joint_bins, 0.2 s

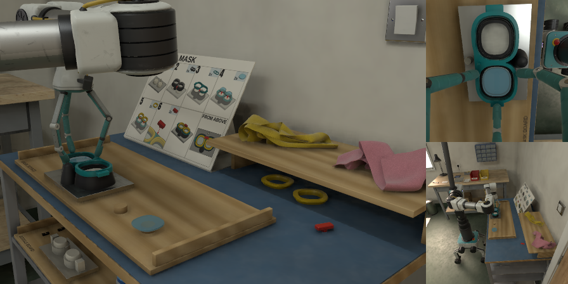R joints 100 28 -87 128 96 -92 -50, 449 9 74, 0 0 -100, -86 51 0, 70, tips 0 -40 199, 37 21 200, -36 21 200. Torso joints 260. Base. Camera 89 -921 380, 60 75 -28, 78 -63 1

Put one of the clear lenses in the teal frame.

130 128 130 128 131 127 128 101 128 128 128 128 128 128 128 128 128 128 128 128 128
